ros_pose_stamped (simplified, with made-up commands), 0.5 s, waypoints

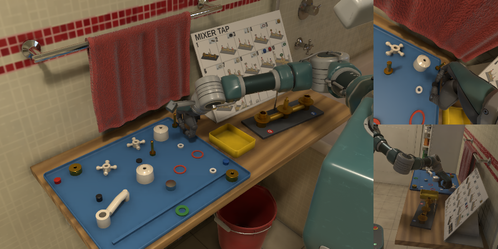R 579 -255 30, 0 0 -100, 88 -47 0, 5, tips 18 32 107, 18 60 108, 6 44 64, -10 41 58, -22 41 52. Base. Camera 49 486 698, 48 -67 -57, -81 -58 1
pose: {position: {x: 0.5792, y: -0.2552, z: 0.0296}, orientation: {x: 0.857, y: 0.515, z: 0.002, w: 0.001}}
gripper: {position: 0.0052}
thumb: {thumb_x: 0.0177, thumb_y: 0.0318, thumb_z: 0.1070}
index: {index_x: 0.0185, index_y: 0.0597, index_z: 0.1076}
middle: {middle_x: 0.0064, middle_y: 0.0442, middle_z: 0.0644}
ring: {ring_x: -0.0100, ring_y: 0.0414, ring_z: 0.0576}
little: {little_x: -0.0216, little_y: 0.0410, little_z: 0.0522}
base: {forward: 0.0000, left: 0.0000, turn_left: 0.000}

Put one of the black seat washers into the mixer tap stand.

pose: {position: {x: 0.5784, y: -0.2566, z: 0.0519}, orientation: {x: 0.857, y: 0.515, z: 0.002, w: 0.001}}
gripper: {position: 0.0000}
thumb: {thumb_x: 0.0178, thumb_y: 0.0356, thumb_z: 0.1049}
index: {index_x: 0.0191, index_y: 0.0558, index_z: 0.1058}
middle: {middle_x: 0.0064, middle_y: 0.0447, middle_z: 0.0641}
ring: {ring_x: -0.0105, ring_y: 0.0418, ring_z: 0.0571}
little: {little_x: -0.0212, little_y: 0.0405, little_z: 0.0525}
